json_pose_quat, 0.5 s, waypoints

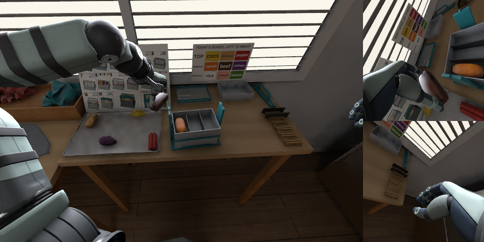R 544 -300 236, 0 0 -100, 99 -10 0, 12, tips 13 27 105, 20 52 105, 6 52 105, -8 34 55. L 499 252 190, 0 6 -100, -99 12 1, 53, tips 13 6 104, 13 -81 106, 5 -38 53, -8 -36 47. Base. Head 21 46. Camera 129 29 514, 65 25 -72, 35 -94 0
{"right": {"position": [0.544, -0.300, 0.236], "rotation": [0.002, 0.742, 0.670, 0.002], "gripper": 0.012, "thumb": [0.013, 0.027, 0.105], "index": [0.020, 0.052, 0.105], "middle": [0.006, 0.052, 0.105], "ring": [-0.008, 0.034, 0.055]}, "left": {"position": [0.499, 0.252, 0.190], "rotation": [0.017, -0.664, 0.748, 0.021], "gripper": 0.053, "thumb": [0.013, 0.006, 0.104], "index": [0.013, -0.081, 0.106], "middle": [0.005, -0.038, 0.053], "ring": [-0.008, -0.036, 0.047]}, "base": [0.000, 0.000, 0.000], "head": [0.362, 0.799]}

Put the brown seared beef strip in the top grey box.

{"right": {"position": [0.544, -0.301, 0.236], "middle": [0.006, 0.051, 0.105], "ring": [-0.008, 0.034, 0.056]}, "left": {"position": [0.522, 0.165, 0.223], "rotation": [0.012, -0.808, 0.589, 0.022], "gripper": 0.038, "thumb": [0.013, -0.009, 0.107], "index": [0.013, -0.071, 0.108], "ring": [-0.008, -0.035, 0.048]}, "head": [0.360, 0.800]}
